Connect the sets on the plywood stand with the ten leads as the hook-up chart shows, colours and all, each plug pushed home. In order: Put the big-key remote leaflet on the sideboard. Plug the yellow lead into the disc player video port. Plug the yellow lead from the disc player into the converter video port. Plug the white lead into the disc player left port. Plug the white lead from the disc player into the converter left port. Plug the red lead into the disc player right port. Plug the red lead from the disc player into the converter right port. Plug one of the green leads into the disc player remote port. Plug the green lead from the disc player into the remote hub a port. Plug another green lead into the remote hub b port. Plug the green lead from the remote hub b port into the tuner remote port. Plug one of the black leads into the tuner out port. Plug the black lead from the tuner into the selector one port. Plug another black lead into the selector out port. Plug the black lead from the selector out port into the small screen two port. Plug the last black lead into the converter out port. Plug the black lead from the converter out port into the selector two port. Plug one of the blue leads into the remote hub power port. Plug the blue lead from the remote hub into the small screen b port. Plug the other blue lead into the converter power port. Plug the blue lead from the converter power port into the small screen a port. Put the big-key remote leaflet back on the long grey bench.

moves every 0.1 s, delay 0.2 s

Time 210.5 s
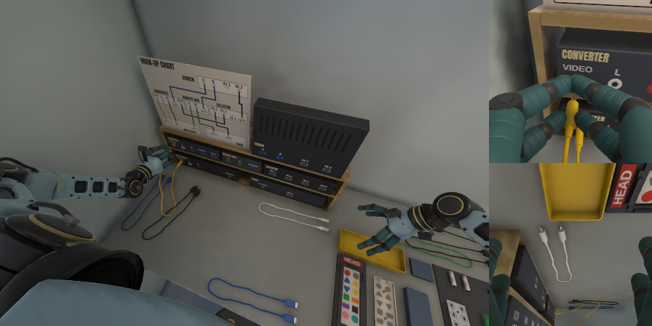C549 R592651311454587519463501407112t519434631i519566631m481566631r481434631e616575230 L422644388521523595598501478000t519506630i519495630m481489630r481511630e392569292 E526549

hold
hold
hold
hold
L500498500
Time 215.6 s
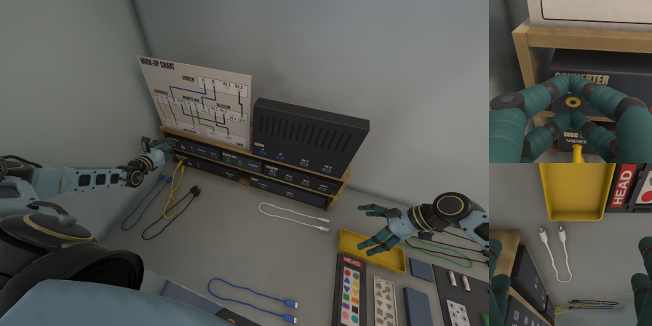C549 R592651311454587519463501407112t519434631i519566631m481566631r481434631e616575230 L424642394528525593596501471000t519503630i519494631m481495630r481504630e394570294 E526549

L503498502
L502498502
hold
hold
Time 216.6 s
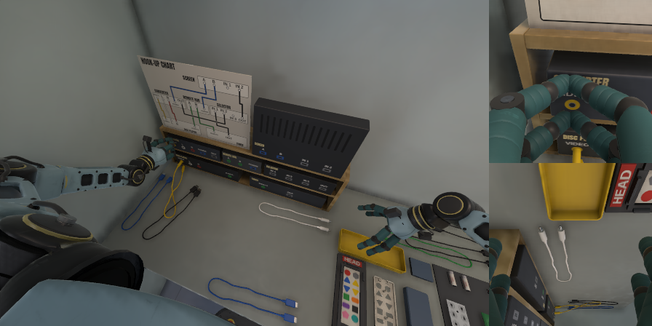C549 R592651311454587519463501407112t519434631i519566631m481566631r481434631e616575231 L425642396527525593596501471000t519504630i519494631m481495630r481504630e394571295 E526549

L504510462497487502500t500508501i500494500m500493501r500507501
L507514461496486502500t500509501i500492501m500491501r500509501
L510518465497486502500i500492501
L513524471498488501500
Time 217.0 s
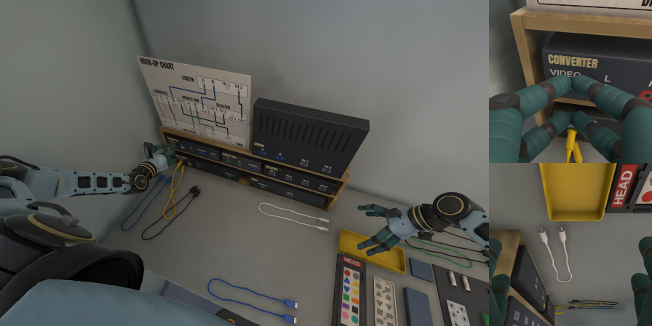C549 R592651310454587519463501407112t519434631i519566631m481566631r481434631e616575230 L425644387517528595598502481001t519509630i519492630m481492630r481509630e392569293 E526549

L515531476499489501500t500502500
L515538480499491500500
L515541484499492500500
L512538487500493500500
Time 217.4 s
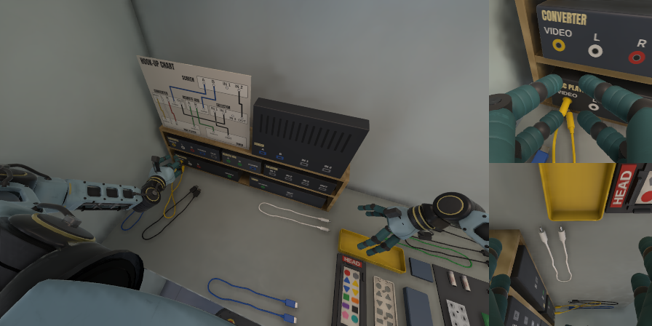C549 R592651311454587519463501407112t519434631i519566631m481566631r481434631e616575230 L429652379504530595600503494013t519515631i519485631m481486631r481514631e393573292 E526549

L509532490500494500500
L506521493
hold
hold
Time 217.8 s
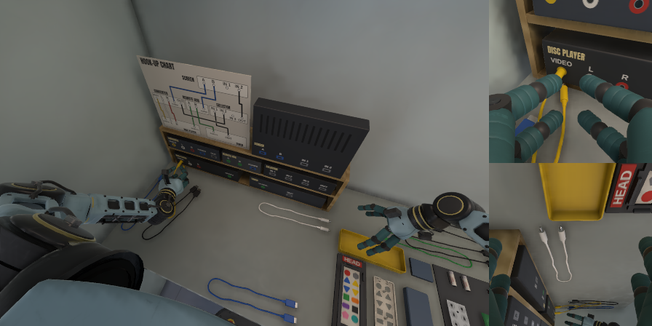C549 R592651311454587519463501407112t519434631i519566631m481566631r481434631e616575230 L433664375497530595600503502014t519515631i519485631m481486631r481515631e399584292 E526549

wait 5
L499499499
hold
hold
L499499499
hold
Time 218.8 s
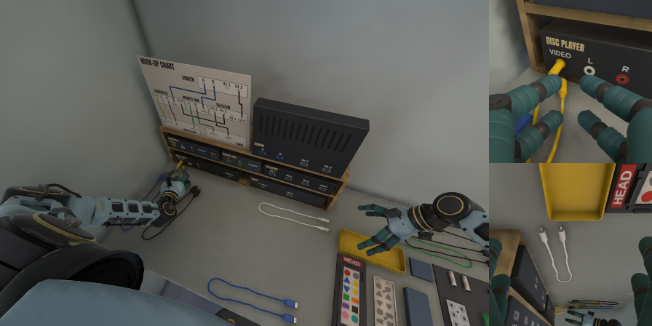C549 R592651311454587519463501407112t519434631i519566631m481566631r481434631e616575230 L433666375496530595600503503014t519515631i519485631m481486631r481515631e400587291 E526549

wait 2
L500500500
L500502501
L500504502
L499505502
L499505503
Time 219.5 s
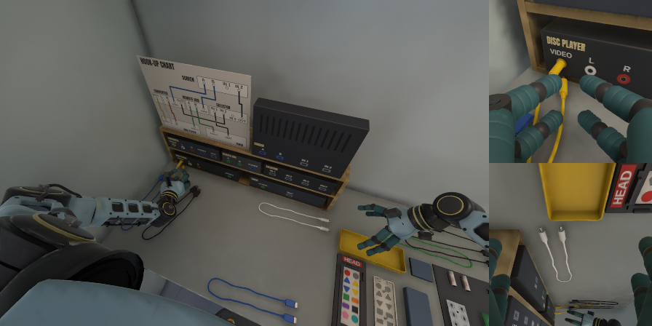C549 R592651311454587519463501407112t519434631i519566631m481566631r481434631e616575230 L433667375496530595600503503014t519515631i519485631m481486631r481515631e400587291 E526549

L499506503
L499505503
L498505504
L498505504
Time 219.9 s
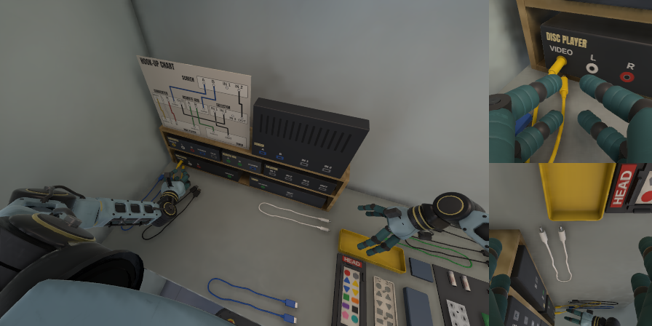C549 R592651311454587519463501407112t519434631i519566631m481566631r481434631e616575230 L432669377496530595600503503014t519515631i519485631m481486631r481515631e402589292 E526549

L498504504
L498504505499499500500
L498504505
L498504505
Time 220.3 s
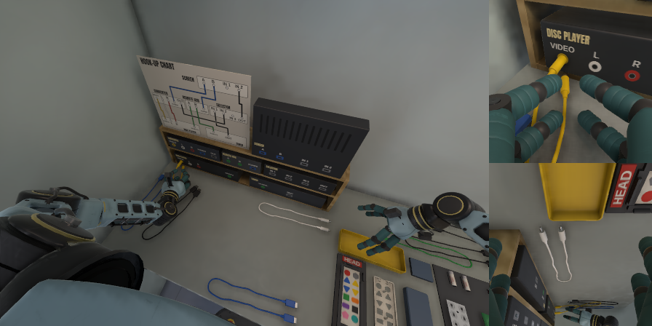C549 R592651311454587519463501407112t519434631i519566631m481566631r481434631e616575230 L432670378496530595600503503014t519515631i519485631m481486631r481515631e403590292 E526549

L498503505500500500500
L498502505
L499502506
L499502506
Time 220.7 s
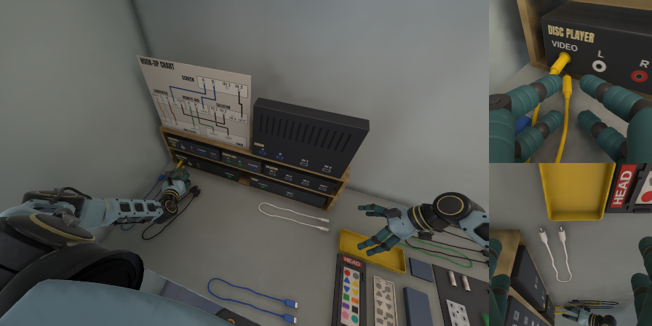C549 R592651311454587519463501407112t519434631i519566631m481566631r481434631e616575230 L431672380496531595600503503014t519515631i519485631m481486631r481515631e404591292 E526549

L499502506
L499502505
L499502505
L499502506
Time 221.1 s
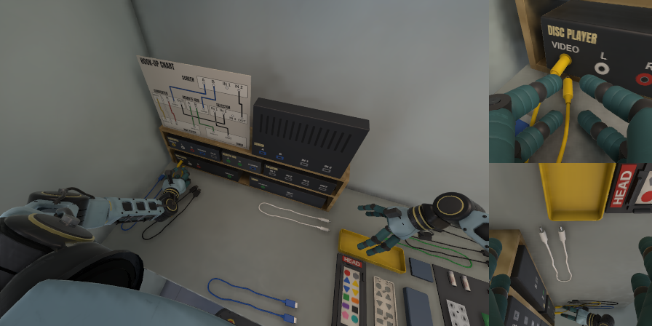C549 R592651311454587519463501407112t519434631i519566631m481566631r481434631e616575230 L431673382496531595600503503014t519515631i519485631m481486631r481515631e406592293 E526549

L498502506
L499501505
L499500503m500499500
hold
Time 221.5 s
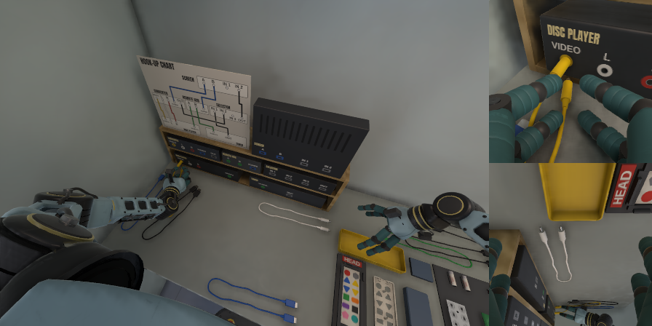C549 R592651311454587519463501407112t519434631i519566631m481566631r481434631e616575230 L430674385496531595600503503014t519515631i519485631m481486631r481515631e408594294 E526549

hold
hold
hold
L500500499i500501500r500499500
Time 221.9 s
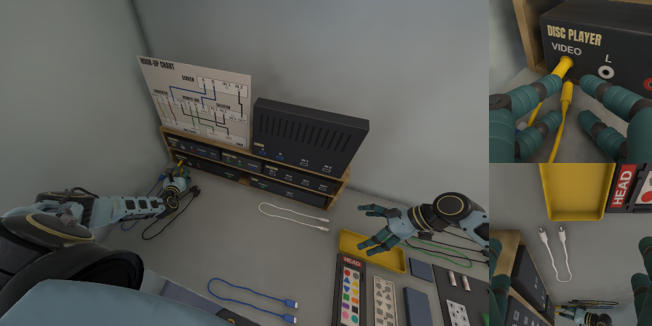C549 R592651311454587519463501407112t519434631i519566631m481566631r481434631e616575230 L430674385496531595600503503014t519515631i519485631m481485631r481515631e408594294 E526549

L500501500t500497499i500506498m500506498r500493498
L499503500t500496500i500505500m500504500r500495500
Lt500496500i500504500m500504500r500495500
Lt500497501i500503501m500503501r500496501
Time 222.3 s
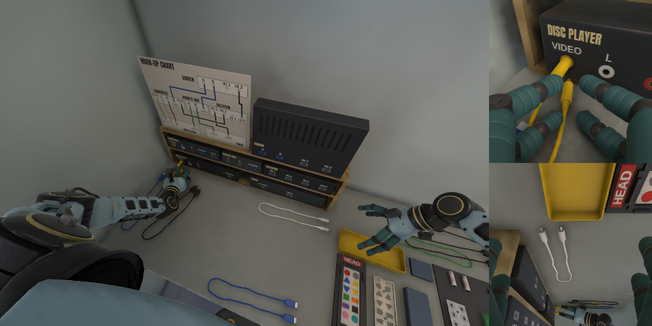C549 R592651311454587519463501407112t519434631i519566631m481566631r481434631e616575230 L430674385496531595600503504010t519514630i519488630m481487630r481512631e408594294 E526549

Lt500496500i500504500m500503500r500496500
Lt500495500i500504500m500504500r500495500
Lt500495500i500505500m500504500r500495500
Lt500495500i500505500m500504500r500495500
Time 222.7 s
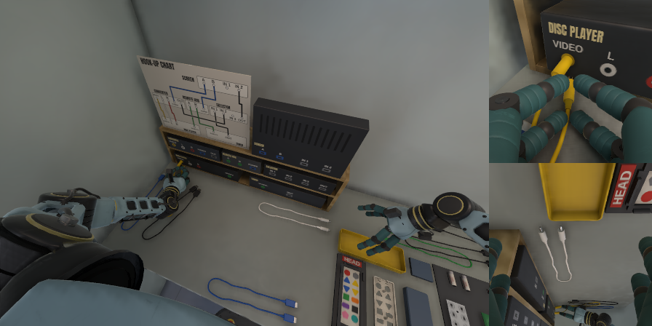C549 R592651311454587519463501407112t519434631i519566631m481566631r481434631e616575231 L430674385496531595600503504000t519508631i519493631m481490631r481506631e409595294 E526549

Lt500495500i500505500m500505500r500495500
Lt500494499i500507499m500506499
Lt500494499m500507499
Lm500508499
hold
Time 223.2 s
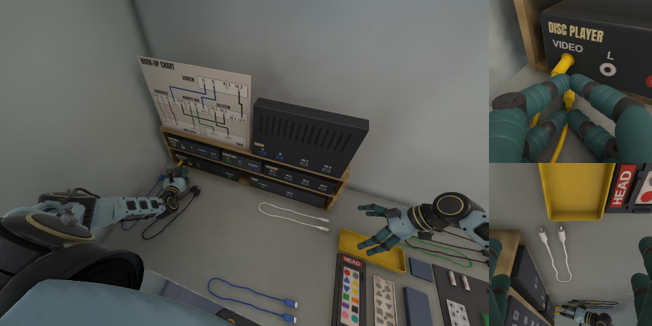C549 R592651311454587519463501407112t519434631i519566631m481566631r481434631e616575231 L430674385496531595600503504000t519505633i519493633m481491632r481504633e408595294 E526549

Lt500495498i500507497m500505498r500494498
Lt500491496i500513494m500510495r500488494
Lt500489495i500516492m500514493r500485492
hold
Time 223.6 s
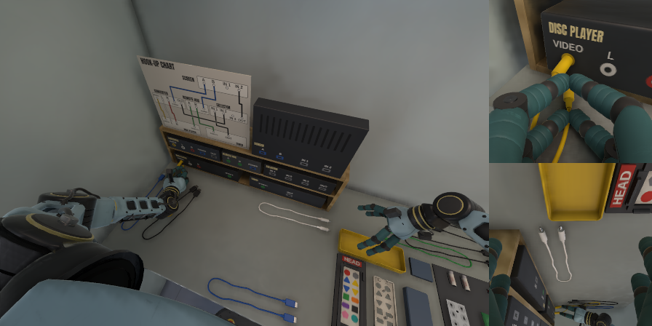C549 R592651311454587519463501407112t519434631i519566631m481566631r481434631e616575231 L430674385496531595600503504000t519505633i519493633m481492633r481505633e408595294 E526549

hold
Li500516493
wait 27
L501499499
L501499497500501500500
L502500494500502500500
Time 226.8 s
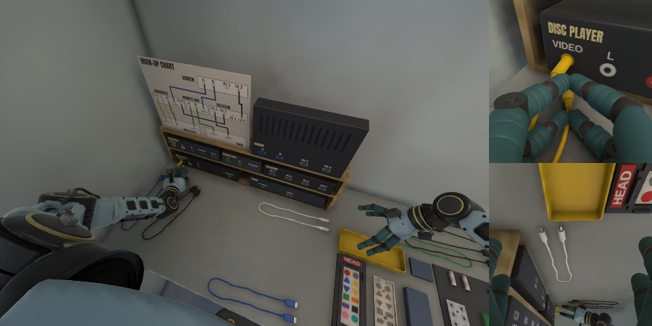C549 R592651311454587519463501407112t519434631i519566631m481566631r481434631e616575231 L430674385496531595600503503000t519504633i519494633m481492632r481504633e408595294 E526549

L503500492500503500500
L504499490500503500500
L504499489500504500500
L504499489500504500500
